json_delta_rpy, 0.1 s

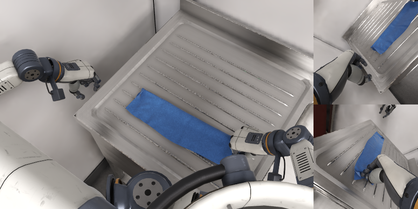R 224 -440 14, 1 1 -100, 61 79 1, 0, tips 10 49 122, 20 43 123, 6 45 63, -10 42 56, -22 42 51. L 457 -28 106, -1 1 -100, -50 87 1, 17, tips 15 -24 124, 15 -69 125, 7 -44 75, -10 -40 66, -21 -39 59. Camera -58 -207 846, 51 -2 -86, -13 -99 -5

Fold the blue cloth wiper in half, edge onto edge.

{"right": {"position": {"x": -0.6, "y": -0.7, "z": 1.5}, "thumb": {"thumb_x": -0.4, "thumb_y": -5.1, "thumb_z": 1.4}, "index": {"index_x": -1.0, "index_y": 4.6, "index_z": 1.4}, "middle": {"middle_x": 0.0, "middle_y": 0.1, "middle_z": 1.3}, "ring": {"ring_x": 0.3, "ring_y": -0.4, "ring_z": 1.4}, "little": {"little_x": -0.4, "little_y": -1.0, "little_z": 1.1}}}
